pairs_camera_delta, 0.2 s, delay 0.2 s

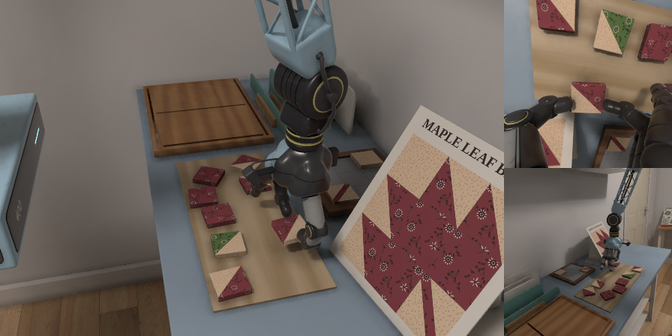R 76 103 858, -3 81 58, -36 -55 75, 47, tips 0 -37 159, 30 111 167, 0 34 160, -30 112 168. Camera 598, 1 -85 -53

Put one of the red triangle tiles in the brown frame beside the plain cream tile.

position x=+56 y=-61 z=+89 rotation rx=+0.7 ry=+1.9 rz=+1.3 grip=-15 thumb thumb_x=+0 thumb_y=+2 thumb_z=-1 index index_x=+0 index_y=+0 index_z=+0 middle middle_x=+0 middle_y=-2 middle_z=-1 ring ring_x=+0 ring_y=+6 ring_z=-4
